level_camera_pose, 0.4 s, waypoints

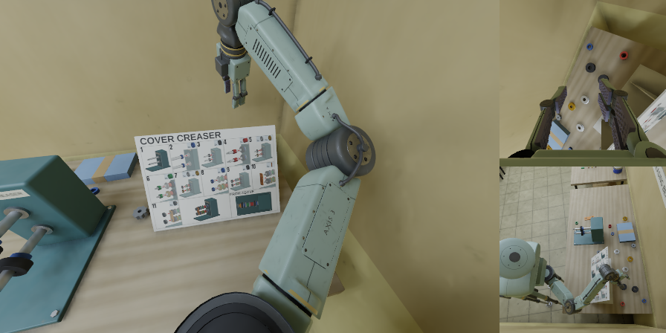R -56 170 572, -11 86 50, 58 46 -67, 55. Base. Head -12 40. Camera 506, 0 64 77, 100 0 0
R486543393489586550558546433055 B500500500 E500500

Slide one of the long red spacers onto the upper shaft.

R486543394489586549558546432055 B592514502
